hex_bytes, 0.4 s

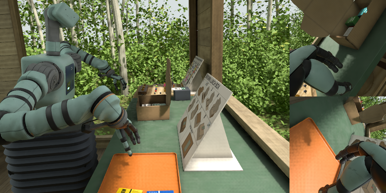R -57 323 675, 32 94 -5, 18 -1 98, 63, tips 13 2 105, 18 77 105, 3 77 106. L -186 321 1586, 16 98 -6, -93 17 33, 32, tips 13 -17 105, 17 -62 106, 4 -62 105. Base. Camera 434, -1 24 97, 100 6 0

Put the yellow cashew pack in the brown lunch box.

7BE37881B8187E185638A8008008008008008008008008008047FF8008008008009A9800800800800800800800800800800800800
